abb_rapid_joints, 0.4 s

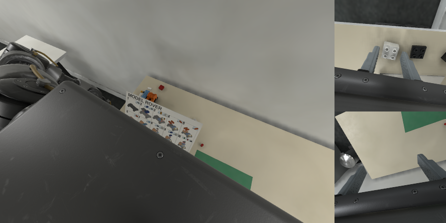R joints -4 136 2 124 -58 34 136, 357 -478 549, 0 0 -100, 0 100 0, 110. L joints 36 72 -103 100 -25 -23 11, 222 504 32, 0 0 -100, 100 -7 0, 45. Torso joints 883. Base. Head 32 62. Camera 105 34 830, 40 25 -88, 53 -85 0
T_ROB_R: MoveAbsJ [-4.2,135.6,1.5,123.7,-57.7,34.4,136.3], vmax, fine, tool0;
T_ROB_R: g_MoveTo 110.0;
T_ROB_L: MoveAbsJ [35.9,72.1,-103.5,99.5,-25.2,-23.1,10.7], vmax, fine, tool0;
T_ROB_L: g_MoveTo 45.4;
Set_torso [883.0];
Set_base [0.0,0.0,0.0];
Set_head [31.9,61.9];

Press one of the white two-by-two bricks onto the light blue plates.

T_ROB_L: MoveAbsJ [34.8,70.5,-103.6,97.1,-23.9,-22.4,10.2], vmax, fine, tool0;
Set_base [-0.1,0.1,0.0];
